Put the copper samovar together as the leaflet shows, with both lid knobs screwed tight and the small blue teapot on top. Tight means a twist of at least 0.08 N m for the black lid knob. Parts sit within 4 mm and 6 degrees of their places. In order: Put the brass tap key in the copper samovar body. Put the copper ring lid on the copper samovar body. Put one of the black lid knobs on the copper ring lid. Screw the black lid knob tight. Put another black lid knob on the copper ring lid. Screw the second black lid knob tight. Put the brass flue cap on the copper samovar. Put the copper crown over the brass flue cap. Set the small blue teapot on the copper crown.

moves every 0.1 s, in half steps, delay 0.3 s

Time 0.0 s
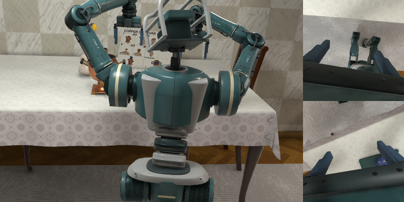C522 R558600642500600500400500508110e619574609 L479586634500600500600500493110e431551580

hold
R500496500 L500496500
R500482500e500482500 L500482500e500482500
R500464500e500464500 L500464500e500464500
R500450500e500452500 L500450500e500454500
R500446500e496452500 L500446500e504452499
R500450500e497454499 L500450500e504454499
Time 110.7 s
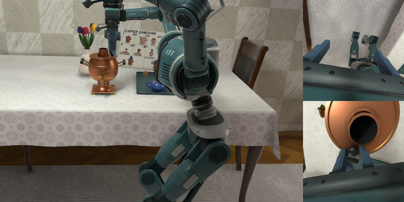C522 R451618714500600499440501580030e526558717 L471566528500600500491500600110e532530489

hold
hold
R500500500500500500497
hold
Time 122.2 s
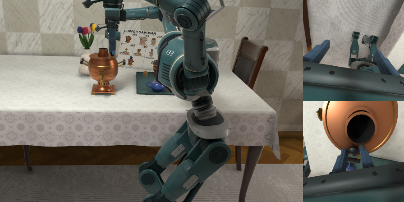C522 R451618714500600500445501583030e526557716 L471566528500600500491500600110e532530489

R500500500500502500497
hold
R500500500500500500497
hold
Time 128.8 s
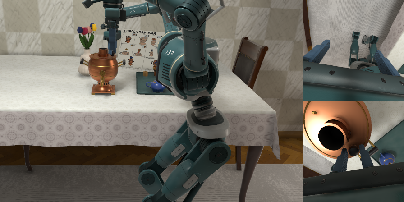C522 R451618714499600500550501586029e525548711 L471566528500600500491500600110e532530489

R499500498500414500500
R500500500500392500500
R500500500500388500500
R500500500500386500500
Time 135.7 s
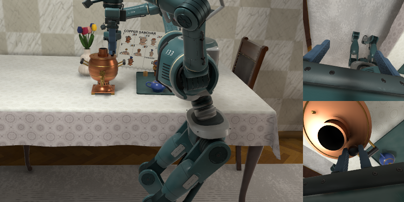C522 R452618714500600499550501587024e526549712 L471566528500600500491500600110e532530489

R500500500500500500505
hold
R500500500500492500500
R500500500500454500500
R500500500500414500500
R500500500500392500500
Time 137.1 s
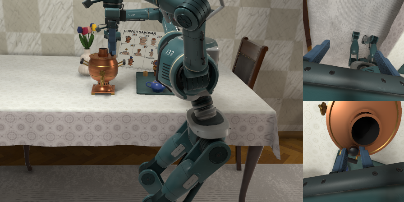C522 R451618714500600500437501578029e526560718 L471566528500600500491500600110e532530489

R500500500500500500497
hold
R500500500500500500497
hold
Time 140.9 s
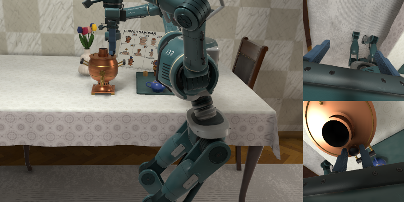C522 R451618714500600499522501598029e526552714 L471566528500600500491500600110e532530489

R501500502500432500500
R500500500500472500500
hold
R500500500500500500497
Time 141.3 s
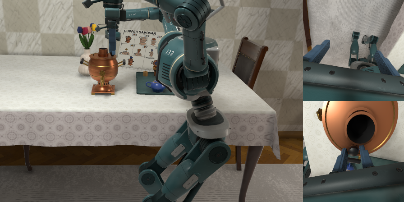C522 R451618714500600499446501584029e526559718 L471566528500600500491500600110e532530489

R500500500
hold
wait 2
R500500500500500500497
hold
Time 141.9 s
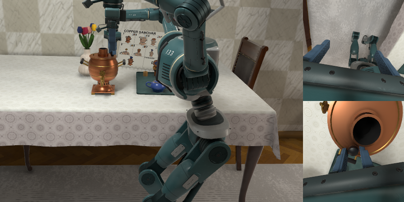C522 R451618714500600499436501577029e526560718 L471566528500600500491500600110e532530489

R500500500500500500497
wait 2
R500500500500520500500
R499500498500540500500
R499500498500548500500
R499500498500548500500
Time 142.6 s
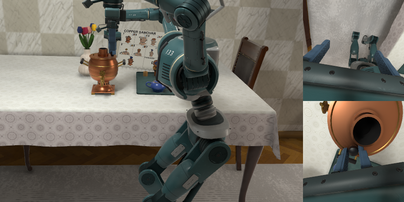C522 R451618714500600499436501577025e526560718 L471566528500600500491500600110e532530489

R500500500500548500500
R501500502500546500500
R500500500500492500500
hold
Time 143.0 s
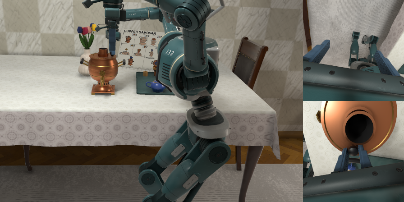C522 R451618714500600499462501592025e526558717 L471566528500600500491500600110e532530489

hold
hold
hold
R499500498500502500500
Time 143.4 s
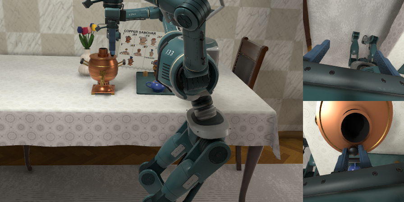C522 R452618714500600499467501595025e526557717 L471566528500600500491500600110e532530489

R499500498500506500500
hold
hold
hold
R498500501500504500500
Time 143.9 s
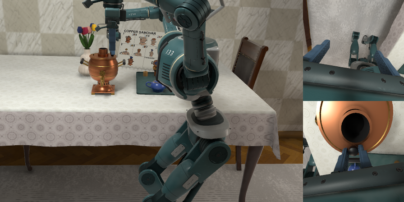C522 R452618714500600500469500595025e526557717 L471566528500600500491500600110e532530489

R498500501500508500500
hold
hold
R501500502500506500500
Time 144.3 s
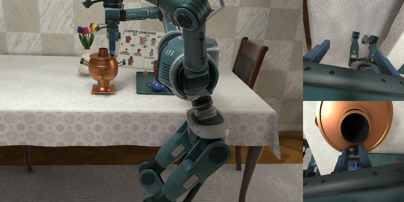C522 R451618714500600500471500596025e526557716 L471566528500600500491500600110e532530489

R501500502500508500500
R500500500500506500500
R500500500
hold
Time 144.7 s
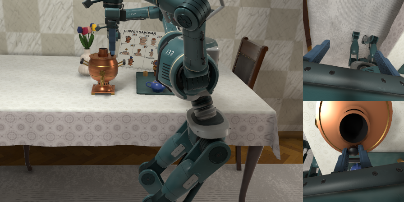C522 R451618714500600499475501597025e526557716 L471566528500600500491500600110e532530489

hold
R501500502500504500500
R501500502500508500500
hold
R500500500500504500500
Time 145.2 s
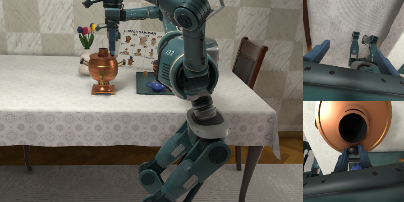C522 R451618714500600499477501597025e526557716 L471566528500600500491500600110e532530489

hold
hold
R500500500500504500500
R498500501500508500500
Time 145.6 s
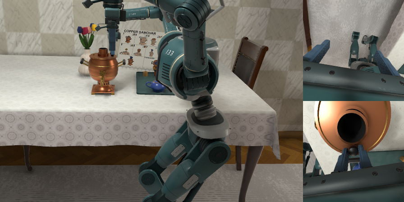C522 R452618714500600499480501598025e526556716 L471566528500600500491500600110e532530489

hold
hold
R498500501500504500500
R498500501500508500500
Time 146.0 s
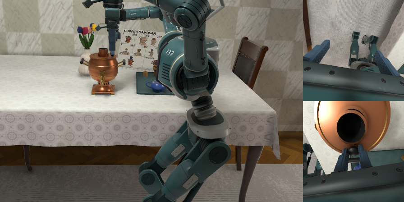C522 R452618714500600499483501599025e526556716 L471566528500600500491500600110e532530489

hold
hold
hold
hold
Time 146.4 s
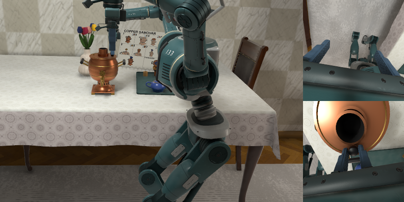C522 R452618714500600499486501599025e526556716 L471566528500600500491500600110e532530489

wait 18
R498500501501502502507
hold
hold
hold
R504480500
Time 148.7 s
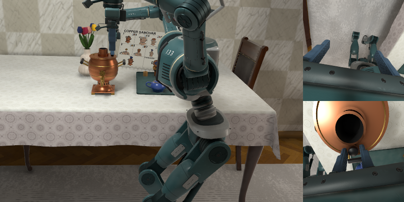C522 R451618714499600500487500599032e526556716 L471566528500600500491500600110e532530489

R512460504
R529450514
R547458527499498498500
R558478540499488498500
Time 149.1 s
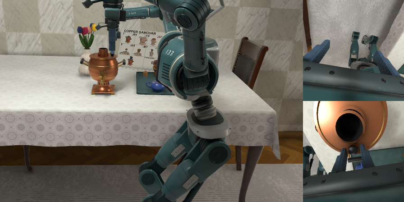C522 R452616714499600500487500599032e527555716 L471566528500600500491500600110e532530489

R562498549501480497500
R563516557501476497500
R565522563501476497500
R565524563503474497500
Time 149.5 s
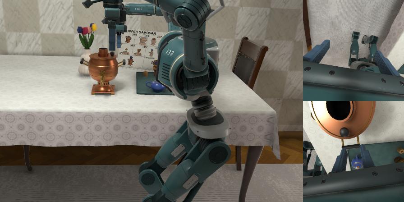C522 R462609720500600499482501598032e535554716 L471566528500600500491500600110e532530489

R567524562503474497500
R568526559503476497500
R568526559500476496500
R565526558500476496500
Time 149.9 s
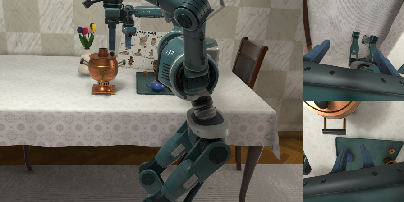C522 R475613733501600501465500594032e547557717 L471566528500600500491500600110e532530489

R562526562501476497500
R562526562503474497500
R562526560503474497503
R561530558503474497500
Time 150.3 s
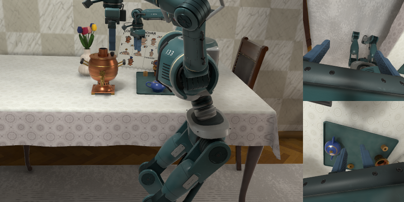C522 R489619745503600501449500586032e555558715 L471566528500600500491500600110e532530489

R562532560502474499500
R563534557502472499500
R562536555504472499500
R562540555504472499500
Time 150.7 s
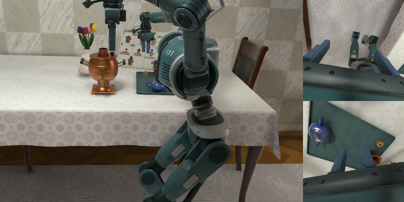C522 R502625757504600504434500575035e561560714 L471566528500600500491500600110e532530489

R563544557503472497500
R563542557503470497500
R561540558504470499500
R560538556504472499500
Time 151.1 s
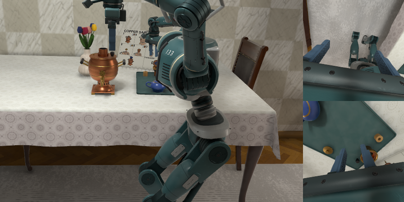C522 R515632769504600506420499560035e565564714 L471566528500600500491500600110e532530489

R560540556504472499500
R558540557504470499500
R557540557504470499500
R550540558503472497500
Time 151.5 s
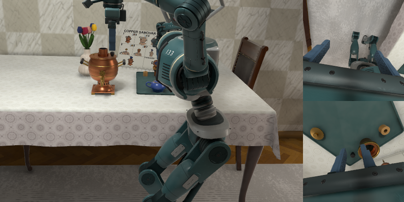C522 R528641781504600509410500543035e567569715 L471566528500600500491500600110e532530489

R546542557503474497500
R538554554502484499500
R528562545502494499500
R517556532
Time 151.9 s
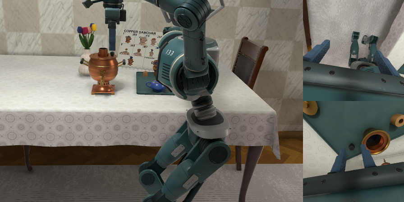C522 R539650793503599511403500523035e565577718 L471566528500600500491500600110e532530489

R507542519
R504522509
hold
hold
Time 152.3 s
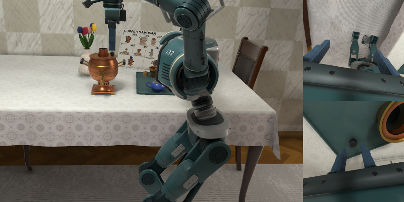C522 R545661801502599512402500518035e557588722 L471566528500600500491500600110e532530489

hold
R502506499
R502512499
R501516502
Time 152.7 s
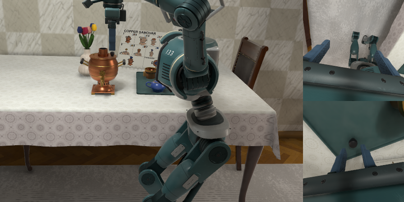C522 R545663802503599512402500518035e555591723 L471566528500600500491500600110e532530489

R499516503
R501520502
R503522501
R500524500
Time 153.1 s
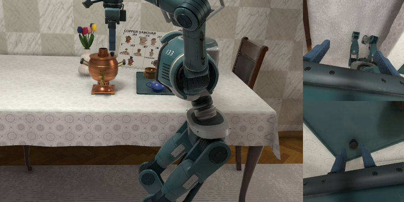C522 R545665802503599512402500518035e555592723 L471566528500600500491500600110e532530489

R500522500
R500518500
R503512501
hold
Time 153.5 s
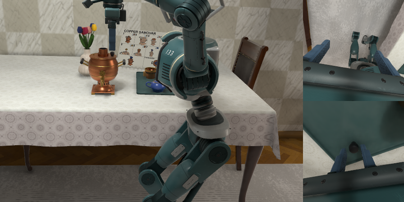C522 R545670802503599512402500518035e553595723 L471566528500600500491500600110e532530489

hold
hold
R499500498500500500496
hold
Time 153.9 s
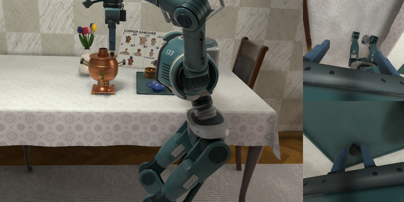C522 R546672802503599512402500518035e552597724 L471566528500600500491500600110e532530489

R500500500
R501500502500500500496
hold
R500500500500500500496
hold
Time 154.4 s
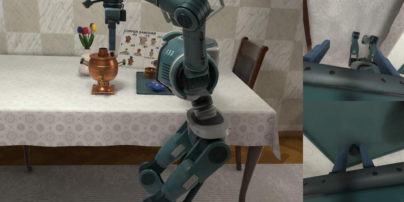C522 R545672802503599512402500518031e552597723 L471566528500600500491500600110e532530489

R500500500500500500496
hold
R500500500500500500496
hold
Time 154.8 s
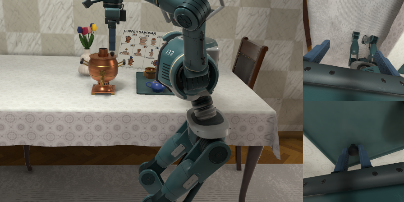C522 R545672802503599512402500518025e552597724 L471566528500600500491500600110e532530489

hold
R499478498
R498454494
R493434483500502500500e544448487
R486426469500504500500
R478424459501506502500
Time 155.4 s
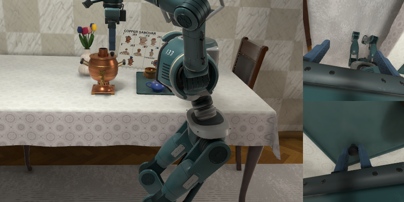C522 R545669802503599512402500518025e553596723 L471566528500600500491500600110e532530489

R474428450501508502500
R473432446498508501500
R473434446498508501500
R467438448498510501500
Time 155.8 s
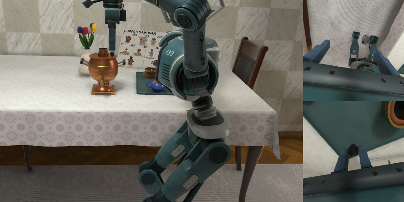C522 R542654795503599513402500521025e563583720 L471566528500600500491500600110e532530489

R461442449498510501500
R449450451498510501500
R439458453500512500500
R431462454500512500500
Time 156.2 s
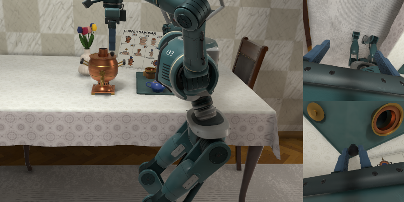C522 R535640785504599513404500528025e570571714 L471566528500600500491500600110e532530489

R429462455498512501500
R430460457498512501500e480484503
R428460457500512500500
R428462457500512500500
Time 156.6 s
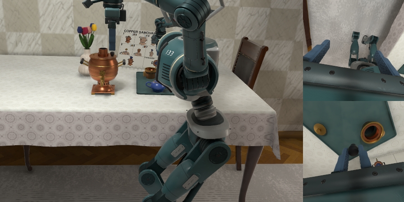C522 R523631775505599512406500535025e568563712 L471566528500600500491500600110e532530489

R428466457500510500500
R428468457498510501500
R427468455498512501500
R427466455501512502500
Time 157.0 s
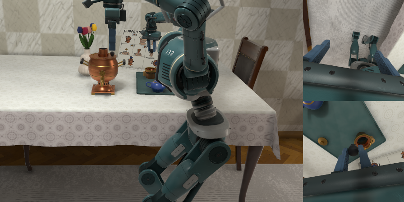C522 R508623766506599512410501543025e563559713 L471566528500600500491500600110e532530489

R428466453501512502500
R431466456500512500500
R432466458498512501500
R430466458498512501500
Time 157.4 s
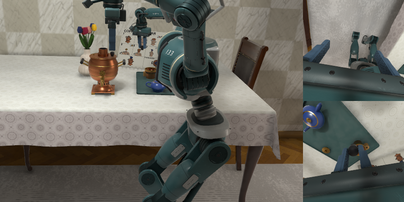C522 R493616757507599511414500551025e556557714 L471566528500600500491500600110e532530489

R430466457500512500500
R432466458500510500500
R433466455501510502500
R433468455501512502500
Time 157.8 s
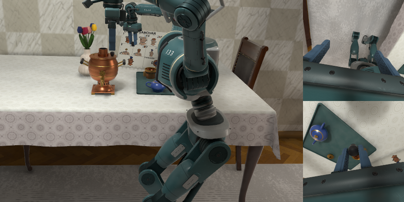C522 R478609748508599510419501558025e546556716 L471566528500600500491500600110e532530489

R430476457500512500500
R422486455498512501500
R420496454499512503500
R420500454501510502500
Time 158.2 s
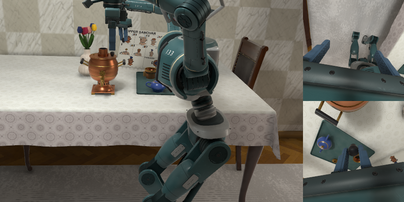C522 R464602739509599510424500565025e534554715 L471566528500600500491500600110e532530489

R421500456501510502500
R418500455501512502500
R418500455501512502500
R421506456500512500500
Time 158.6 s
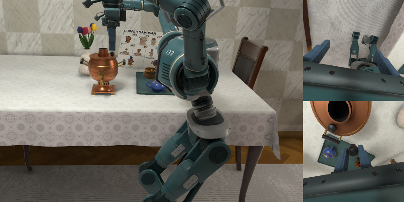C522 R448601729510599509429501571025e518550711 L471566528500600500491500600110e532530489

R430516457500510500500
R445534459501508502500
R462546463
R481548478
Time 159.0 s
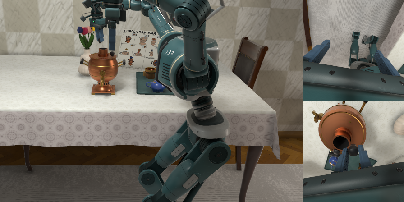C522 R431602720511599508436501577025e501548702 L471566528500600500491500600110e532530489

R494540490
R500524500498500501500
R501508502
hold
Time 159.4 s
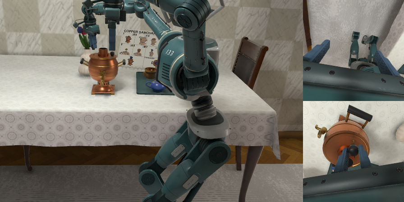C522 R424611713510599508438500578025e493550697 L471566528500600500491500600110e532530489

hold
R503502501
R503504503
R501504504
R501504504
